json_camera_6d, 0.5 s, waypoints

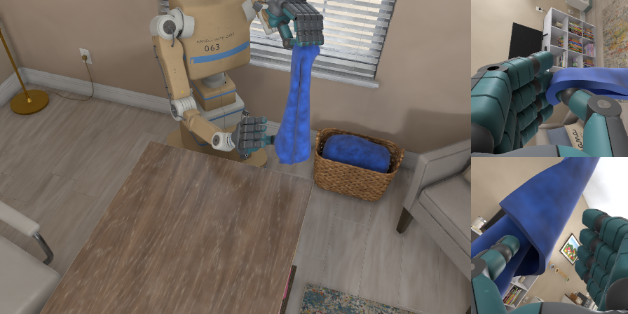R 128 -77 1604, 67 -6 -74, -74 -15 -66, 87, tips 0 -58 180, 43 54 183, 14 54 183, -14 54 183, -43 54 183. L 214 -347 1339, 49 81 -33, -44 56 70, 0, tips 0 16 180, 43 -5 183, 14 -5 183, -14 -5 183, -43 -5 183. Camera 2145, 0 -68 -73
{"right": {"position": [0.128, -0.077, 1.604], "rotation": [0.070, -0.987, 0.146, -0.740, -0.149, -0.655], "gripper": 0.087, "thumb": [0.000, -0.058, 0.180], "index": [0.043, 0.054, 0.183], "middle": [0.014, 0.054, 0.183], "ring": [-0.014, 0.054, 0.183], "little": [-0.043, 0.054, 0.183]}, "left": {"position": [0.214, -0.347, 1.339], "rotation": [-0.751, 0.201, -0.629, -0.440, 0.558, 0.704], "gripper": 0.000, "thumb": [0.000, 0.016, 0.180], "index": [0.043, -0.005, 0.183], "middle": [0.014, -0.005, 0.183], "ring": [-0.014, -0.005, 0.183], "little": [-0.043, -0.005, 0.183]}}

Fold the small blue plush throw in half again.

{"right": {"position": [0.128, -0.095, 1.588], "rotation": [0.069, -0.987, 0.146, -0.740, -0.149, -0.655], "gripper": 0.087, "thumb": [0.000, -0.058, 0.180], "index": [0.043, 0.054, 0.184], "middle": [0.014, 0.055, 0.183], "ring": [-0.014, 0.054, 0.183], "little": [-0.043, 0.054, 0.184]}, "left": {"position": [0.214, -0.347, 1.339], "rotation": [-0.750, 0.201, -0.630, -0.441, 0.558, 0.703], "gripper": 0.001, "thumb": [0.000, -0.010, 0.167], "index": [0.043, 0.005, 0.179], "middle": [0.014, 0.005, 0.179], "ring": [-0.014, 0.005, 0.179], "little": [-0.043, 0.005, 0.179]}}
